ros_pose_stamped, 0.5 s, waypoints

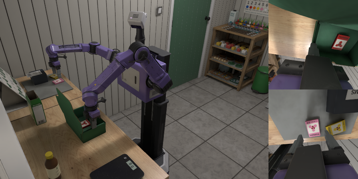R 427 -598 85, 0 0 -100, 9 -100 0, 76. L 502 154 88, 0 0 -100, 2 -100 0, 0. Base. Camera 903 1035 904, -53 -67 -52, -79 61 1
right_pose: {position: {x: 0.4273, y: -0.5982, z: 0.0851}, orientation: {x: 0.999, y: 0.043, z: 0.001, w: 0.001}}
right_gripper: {position: 0.0764}
left_pose: {position: {x: 0.5022, y: 0.1541, z: 0.0877}, orientation: {x: -1.000, y: -0.010, z: -0.001, w: 0.002}}
left_gripper: {position: 0.0000}
base: {forward: 0.0000, left: 0.0000, turn_left: 0.000}

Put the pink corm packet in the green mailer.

right_pose: {position: {x: 0.4313, y: -0.5982, z: 0.0291}, orientation: {x: 0.999, y: 0.043, z: -0.001, w: 0.001}}
left_pose: {position: {x: 0.5035, y: 0.1541, z: 0.0766}, orientation: {x: -1.000, y: -0.010, z: 0.002, w: 0.002}}
left_gripper: {position: 0.0001}
